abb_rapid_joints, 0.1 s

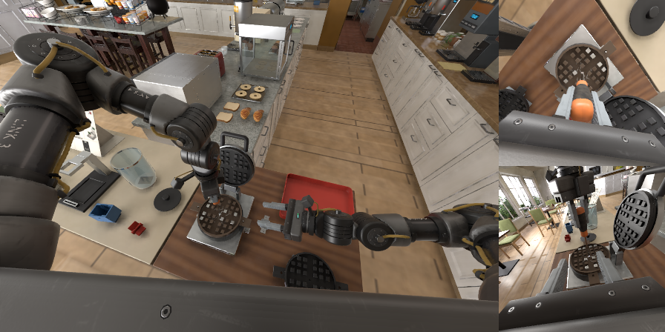R joints 52 49 -105 133 10 -15 -136, 342 -33 1097, 24 93 -28, 97 -26 0, 54. L joints 103 18 -114 126 -68 0 125, 400 142 1101, -1 1 -100, 94 34 -1, 29. Torso joints 922. Base. Camera 125 3 1612, 62 4 -78, 6 -100 0
T_ROB_R: MoveAbsJ [51.7,48.8,-105.1,133.1,9.9,-15.2,-136.4], vmax, fine, tool0;
T_ROB_R: g_MoveTo 53.8;
T_ROB_L: MoveAbsJ [102.9,18.5,-113.7,126.2,-67.7,-0.3,124.6], vmax, fine, tool0;
T_ROB_L: g_MoveTo 29.0;
Set_torso [921.9];
Set_base [0.0,0.0,0.0];

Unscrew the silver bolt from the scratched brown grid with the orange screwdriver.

T_ROB_R: MoveAbsJ [51.7,48.8,-105.2,133.1,9.9,-15.2,-136.5], vmax, fine, tool0;
T_ROB_L: MoveAbsJ [103.2,18.0,-114.0,126.6,-67.7,-0.9,93.4], vmax, fine, tool0;
T_ROB_L: g_MoveTo 0.0;
